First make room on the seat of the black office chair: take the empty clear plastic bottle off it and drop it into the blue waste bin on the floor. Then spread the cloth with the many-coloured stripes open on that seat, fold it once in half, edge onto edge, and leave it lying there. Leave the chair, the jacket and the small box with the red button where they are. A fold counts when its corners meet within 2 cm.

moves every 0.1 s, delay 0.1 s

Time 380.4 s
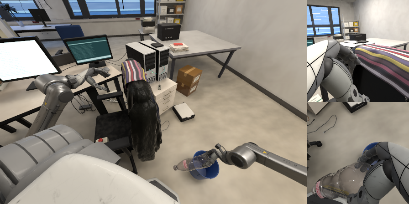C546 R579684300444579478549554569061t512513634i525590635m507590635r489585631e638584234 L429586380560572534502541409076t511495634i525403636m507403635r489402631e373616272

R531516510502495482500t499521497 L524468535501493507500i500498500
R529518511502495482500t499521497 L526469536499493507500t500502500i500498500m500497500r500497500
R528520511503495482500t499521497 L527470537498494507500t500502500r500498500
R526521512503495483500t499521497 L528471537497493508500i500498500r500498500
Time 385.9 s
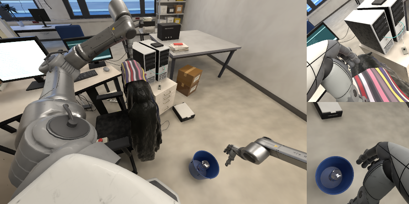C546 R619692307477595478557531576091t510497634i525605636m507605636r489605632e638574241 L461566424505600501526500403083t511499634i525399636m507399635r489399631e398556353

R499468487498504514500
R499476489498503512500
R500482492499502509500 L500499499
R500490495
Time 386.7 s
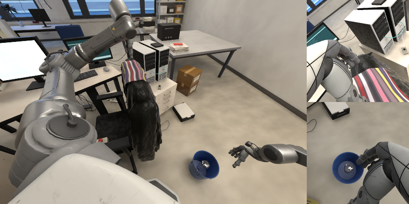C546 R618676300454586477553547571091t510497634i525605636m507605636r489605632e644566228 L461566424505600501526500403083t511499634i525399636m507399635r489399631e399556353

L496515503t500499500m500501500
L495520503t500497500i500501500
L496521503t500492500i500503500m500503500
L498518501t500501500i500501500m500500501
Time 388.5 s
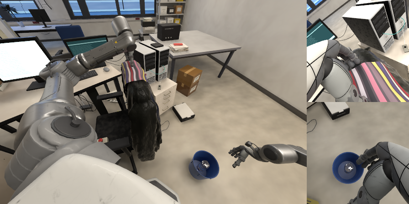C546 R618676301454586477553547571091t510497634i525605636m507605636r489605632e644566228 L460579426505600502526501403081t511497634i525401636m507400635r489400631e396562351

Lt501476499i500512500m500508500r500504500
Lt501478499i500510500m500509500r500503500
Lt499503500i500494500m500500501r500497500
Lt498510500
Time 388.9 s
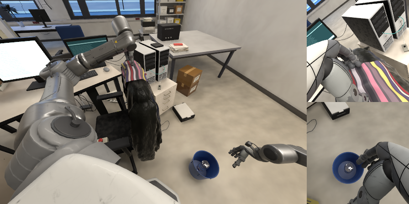C546 R618676301454586477553547571091t510497634i525605636m507605636r489605632e644566228 L460579426505600501525500403065t512489634i525411636m507405634r489406631e396562351

R499499500 Lt498513500i500491500m499495502
L500505499t498513499i500498499m499495501
Lt498512499m500494501
L499504499t499507499m500494501
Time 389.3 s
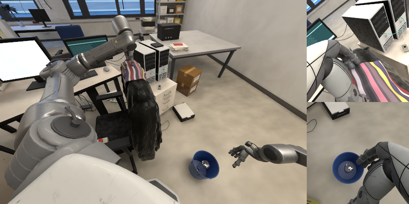C546 R618676301454586477553547571091t510497634i525605636m507605636r489605632e644566228 L460579426505600502526500403075t511495634i525403635m506406635r489403631e396562351

Lm500494502
L499504500t501496501i500502501m500499501r500502500
Lt501493501m500500501
hold
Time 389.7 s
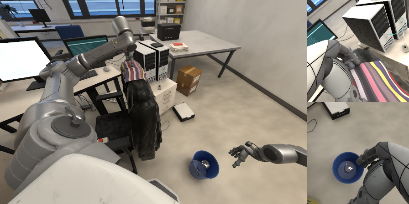C546 R618676301454586477553547571091t510497634i525605636m507605636r489605632e644566228 L460579426505600503526501403080t510501633i525404635m506405635r489403631e396562351

Li500501500
Lt501495500
L499505500t500494501i500501500m500502501r500502500
Lt501484500i500507500m500505500r500506500
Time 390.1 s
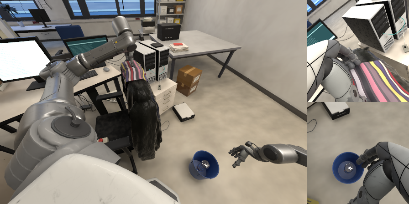C546 R618676301454586477553547571091t510497634i525605636m507605636r489605632e644566228 L460579426505600502526501403076t511497634i525406636m506405635r489404631e396562351

Lt501474499i499513500m500508500
Lt502470497i499514499m500510499r500504500
Lt502474496i500512498m500511499r500505500
Lt501483497i500509498m500511499r500508500
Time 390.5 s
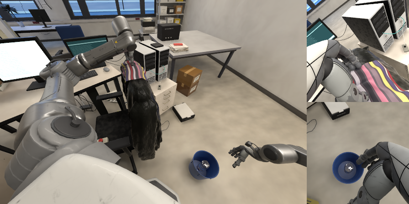C546 R618676301454586477553547571091t510497634i525605636m507605636r489605632e644566229 L460579426505600501526500403051t513482634i524418635m506412635r489410631e396562351

Lt499496499m500510500r500510500
Lt498504501i500502500m500508501r500511500
L500504497t498505502i501500501r500509500
Lt498506502i501499501m500502501r500504500
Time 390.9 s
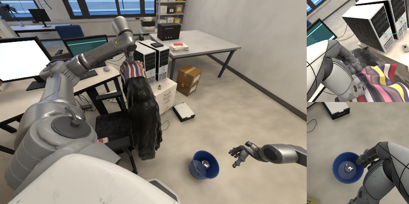C546 R618676300454586477553547571091t510497634i525605636m507605636r489605632e644566228 L460579426505600502526501403027t516468631i524426634m506422633r489422631e396562351

Lt498510502i500494501m500497501r500496500
Lt497515502i500489501m500491501r500489500
Lt497516502i500489501m500489502r500488500
Lt497518501i500492500m500489501
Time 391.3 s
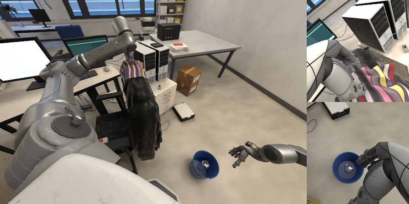C546 R618676300454586477553547571091t510497634i525605636m507605636r489605632e644566228 L460579426505600502526501403033t515470632i525420635m506422634r489420632e396562351

Lt497518501m500491501
Lt497517501i500499500
L500504499t497515500i500501500m500494501
Lt499504501i500503500m500502501r500502500
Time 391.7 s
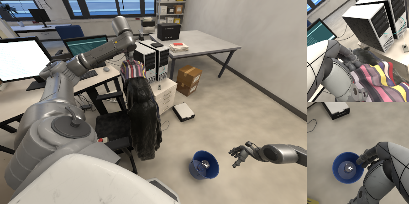C546 R618676301454586477553547571091t510497634i525605636m507605636r489605632e644566228 L460579426505600502526500403053t513481633i525412635m506412635r489413631e396562351

Lt500493500m500501501r500504500
Lt502482498i500506499m500503500
Lt502472495i499511499m500507499
Lt502471493i499513498m500509498r500502500
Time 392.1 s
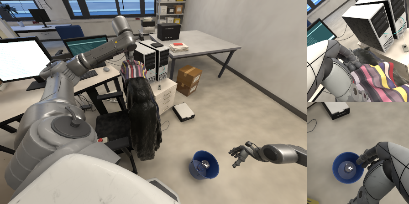C546 R618676301454586477553547571091t510497634i525605636m507605636r489605632e644566228 L460579426505600502526500403051t513481634i525416635m507412635r489416631e396562351

Lt501482495i499510498m500510499r500504500
L500504498t499497500i500504499r500507500
Lt497506503i501499501m500505501r500507500
Lt497509504i501497502m500503502r500505500
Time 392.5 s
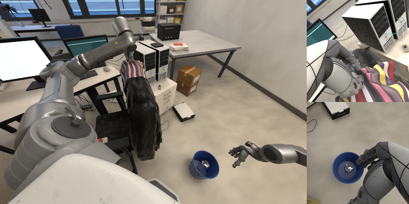C546 R618676300454586477553547571091t510497634i525605636m507605636r489605632e644566228 L460580426505600502526501403014t518455628i523429633m507420633r489421632e396562351

Lt498508503r500504500
L499505498t498506502i500498501
Lt498506502r500502500
L499505499
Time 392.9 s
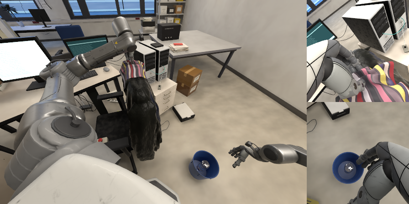C546 R618676301454586477553547571091t510497634i525605636m507605636r489605632e644566228 L460580426505600503525501403021t517462632i524427635m507423634r489427632e396562351

Lt498510502i500497500m500500501r500497500
Lt497514502i501495500m500498501r500494500
Lt497515502m500497501r500493500
L499504498t497517502
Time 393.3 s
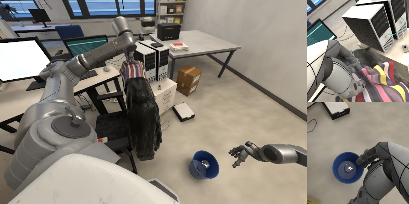C546 R618676301454586477553547571091t510497634i525605636m507605636r489605632e644566228 L460579426505600502526501403023t517463632i524425635m507424634r489426632e396562351

Lt497518502m499495501
Lt497518502m499495502
Lt497517502
Lt499505501i500502500m500501501r500503500
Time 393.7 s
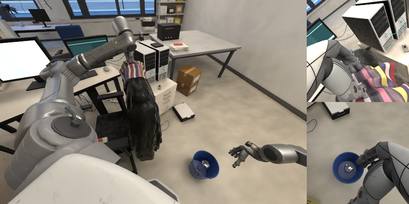C546 R618676301454586477553547571091t510497634i525605636m507605636r489605632e644566228 L460579426505600502526500403036t515473633i525421635m506421634r489420632e396562351

Lt500495500i499503500m500501500r500505500
Lt501484497i499508499m500503499r500505500
Lt502476494i499511497m500506498
L499504500t502474493i499512497m500507498r500502500
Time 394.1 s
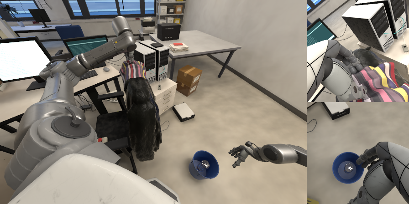C546 R618676301454586477553547571091t510497634i525605636m507605636r489605632e644566228 L460579426505600502526500403033t515473633i524425635m506422635r489424632e396562351

Lt501484495i499509498m500507499r500503500
L500503499t499496500i500504500m500505501r500504500
L500503498t498503502i500501501r500505500
L500504498t498506503i500499501r500506500
